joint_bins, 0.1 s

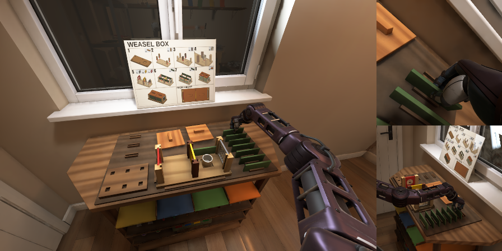R joints 73 49 -66 53 73 -55 3, 646 -391 55, 0 1 -100, 100 -2 0, 3, tips 13 30 104, 20 46 106, 5 46 105, -8 34 51, -18 34 46. Torso joints 572. Base. Head -12 36. Camera 137 -22 509, 79 -17 -59, -21 -98 0

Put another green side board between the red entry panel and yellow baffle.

134 130 129 134 127 120 132 0 128 128 128 128 128 128 128 128 128 128 128 128 128 128 128 128 128 128 128 128 128
